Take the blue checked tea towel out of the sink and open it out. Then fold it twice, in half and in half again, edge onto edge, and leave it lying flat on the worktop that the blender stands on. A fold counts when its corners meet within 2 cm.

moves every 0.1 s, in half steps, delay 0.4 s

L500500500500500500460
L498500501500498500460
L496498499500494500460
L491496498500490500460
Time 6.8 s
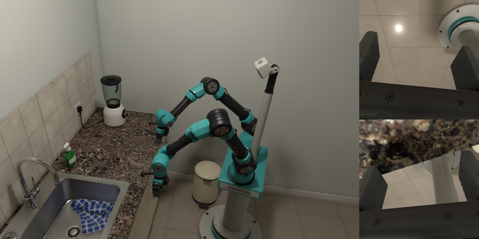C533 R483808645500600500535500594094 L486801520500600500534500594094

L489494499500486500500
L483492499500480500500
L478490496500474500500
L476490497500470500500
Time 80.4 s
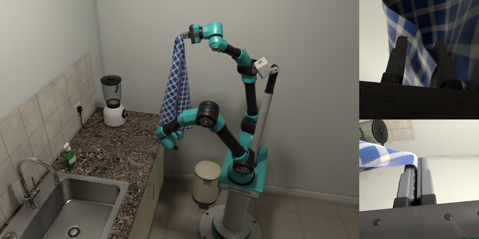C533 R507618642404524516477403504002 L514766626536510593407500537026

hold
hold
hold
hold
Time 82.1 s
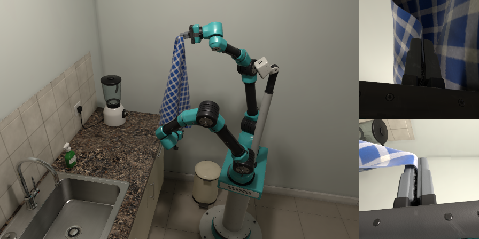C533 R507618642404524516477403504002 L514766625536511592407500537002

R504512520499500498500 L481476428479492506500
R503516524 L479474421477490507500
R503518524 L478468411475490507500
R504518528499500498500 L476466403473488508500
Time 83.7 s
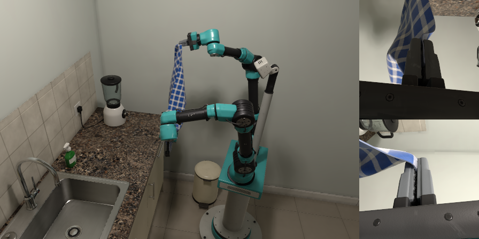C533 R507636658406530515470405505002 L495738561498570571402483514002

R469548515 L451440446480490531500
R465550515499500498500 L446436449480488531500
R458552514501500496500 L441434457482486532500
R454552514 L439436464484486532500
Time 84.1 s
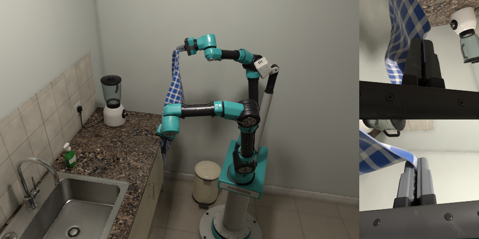C533 R503646661407533515467406506002 L487725545478578558407464513002

R448554513499500498500 L432436468484486532500
R444554514499500498500 L428438473484486532500
R439550514 L425444480488486531500
R437546512 L425450485489488528500
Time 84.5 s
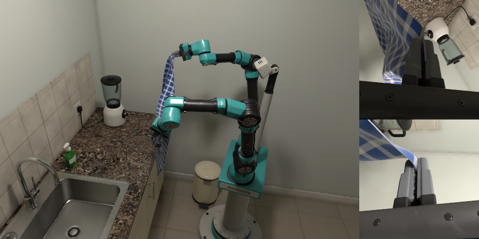C533 R495656665408535515465406506002 L476711533456578544417446511002

R433542513 L421458488491488526500
R431538514 L421466492492490521500
R427536515 L416474498493492519500
R421534515 L413480501495492518500
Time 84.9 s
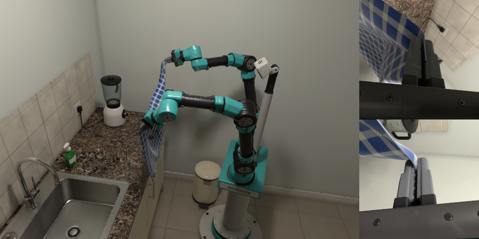C533 R483668668408537515464407506002 L462698527435570531429430510002

R419528514 L412486505497494518500
R417526514501500502500 L412492507498494515500
R419524514501500504500 L413496509500496513500
R423522514 L417498510499496511500
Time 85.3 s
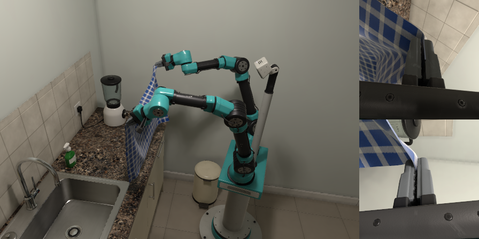C533 R468676671408537515464407506002 L445690525423560522440420510002

R424518512499500504500 L421500509499496511500
R428516511 L426502509499496511500
R437514512501502504500 L434500509501498510500
R446512509501502504500 L444502508501498510500
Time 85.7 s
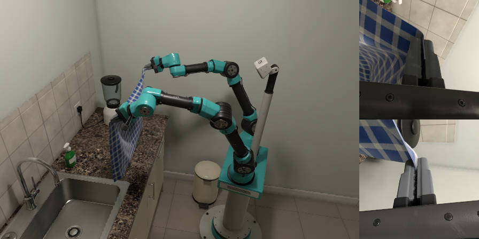C533 R450682674408536515464407505002 L426687527416552517448415508002

R454508507501500504500 L454502505500498508500
R462506507 L462502505500500506500
R473504506501500502500 L472502504502500506500
R478502502 L478502502501500504500
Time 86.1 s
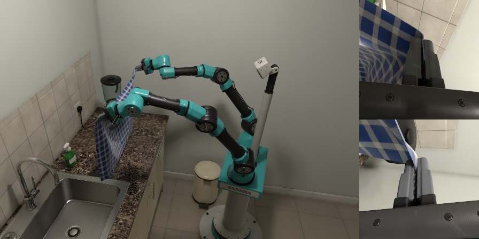C533 R435686676407534515466406506002 L410687529413546515454411508002

R486500502501500502500 L486500502501500504500
R490502501501500502500 L488502501
hold
R498500501 L498502501
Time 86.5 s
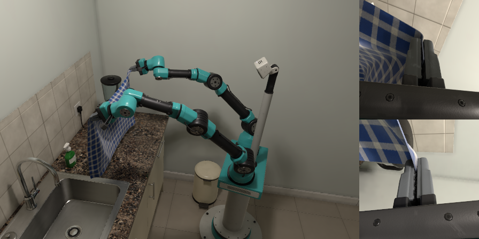C533 R427688678407532515468405505002 L401688530410542515459409507002

hold
hold
hold
hold
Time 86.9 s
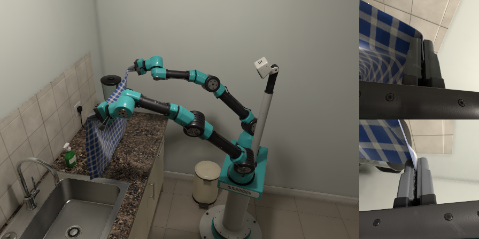C533 R424688678406531515469405505002 L399688530410541515460409506002

hold
hold
hold
hold
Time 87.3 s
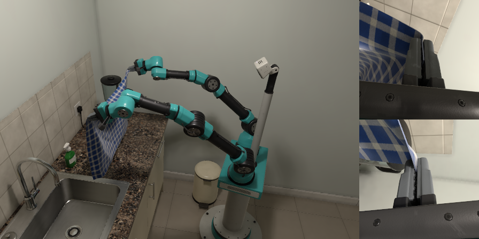C533 R424688678406531515469405505002 L399688530410540515460409506002

hold
hold
hold
hold
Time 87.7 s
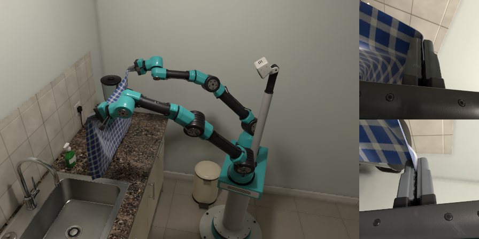C533 R424688678406531515469405505002 L399688530410541515460409506002

hold
hold
hold
hold
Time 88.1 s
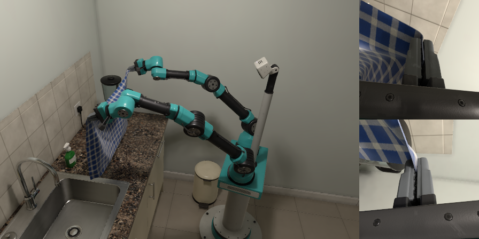C533 R424688678406531515469405505002 L399688530410541515460409506002

hold
hold
hold
hold
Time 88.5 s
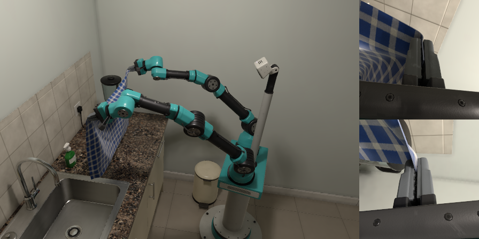C533 R424688678406531515469405505002 L399688530410541515460409506002

hold
hold
hold
hold
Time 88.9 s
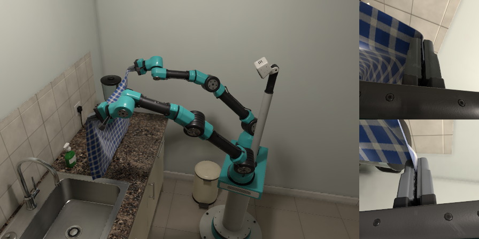C533 R424688678406531515469405505002 L399688530410541515460409506002

hold
hold
hold
hold
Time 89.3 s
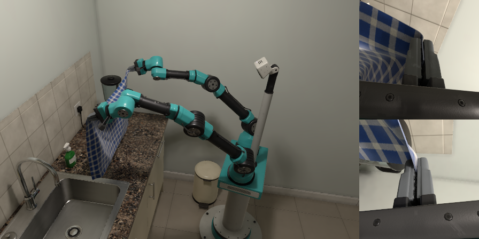C533 R424688678406531515469405505002 L399688530410541515460409506002

hold
L500502500
R502506501499500498500 L502506499499500498500
R506512500498500494500 L506510498498500494500
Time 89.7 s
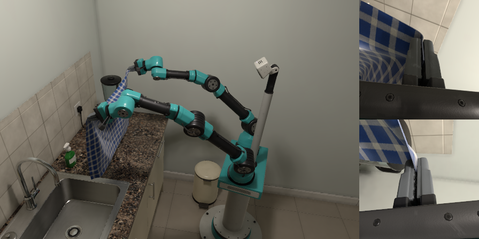C533 R424688678406531515469405505002 L399688530410541515460409506002

R510520499499502488500 L510518497497500488500
R516526497497502482500 L513528496497500484500
R524538497495500476500 L520540496498500480500
R532546495497500474500 L528546496495500476500
R541558492495500470500 L538558493494500473500
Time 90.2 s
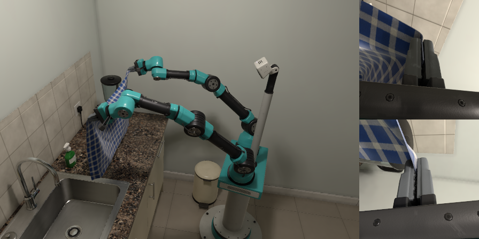C533 R425689678407533515467406506002 L400689530411542515458409507002

R552566491494500466500 L548566492496500472500
R560572491494500466500 L558570491496500472500
R566574489495500470500 L564574490496500472500
R572578489495500470500 L571578487497500474500
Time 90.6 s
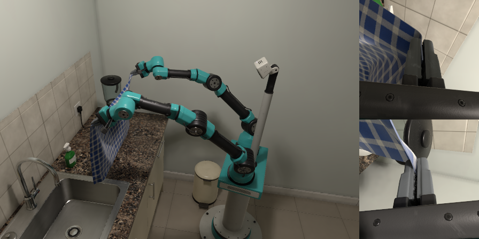C533 R430697678413548515453412508002 L404697529418555514446417510002

R576580488495500470500 L577578486497500476500
R578580488496500472500 L578578488497500476500
R580580487496500472500 L578580488495500476500
R578582488496500472500 L578580488495500474500
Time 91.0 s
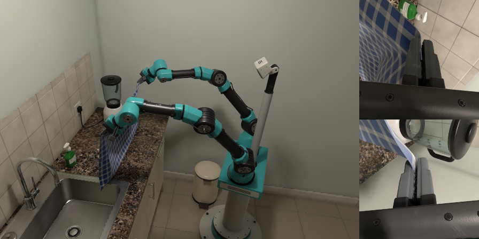C533 R442712675426567512434425511002 L416712527430571511430430512002

R577582486494500473500 L580578487497500474500
R580582487494500473500 L580580487497500474500
R580580487496500472500 L580580487497500476500
R578580488496500472500 L580580487497500474500
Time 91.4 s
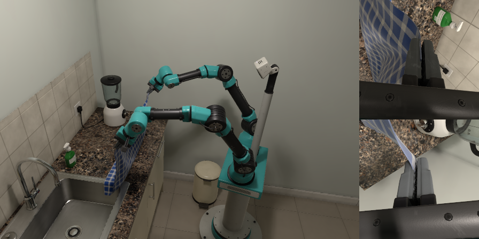C533 R459730673442581510421441513002 L432730524444582509419443514002

R580582487496500472500 L580580487497500474500
R578580488497500474500 L578578488497500474500
R575578486497500474500 L577578486495500474500
R575576486495500474500 L575576486495500474500
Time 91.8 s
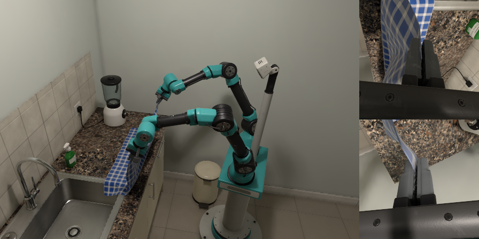C533 R476747670458591507411458515002 L449747521459591507410459515002

R574570489495500474500 L573572487497500474500
R572564489497500474500 L572564489497500476500
R569558488497500474500 L570558490495500476500
R564550490496500478500 L564548490496500478500
